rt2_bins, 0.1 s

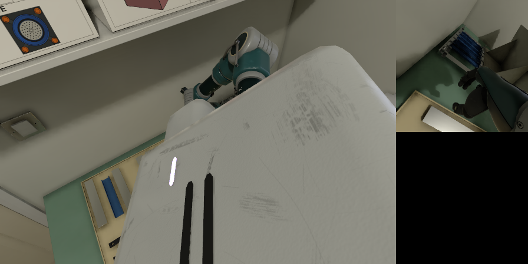R 118 -683 928, 0 -1 -100, -80 -60 1, 40, tips 15 19 124, 23 74 126, 7 74 125, -10 40 66, -21 39 59. Base. Camera 107 2 1649, 8 -65 -76, -100 -5 -7

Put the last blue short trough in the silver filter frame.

0 141 138 128 128 128 128 147 128 128 128 128 128 128 128 128 128 128 128 128 128 128 128 128 128 128
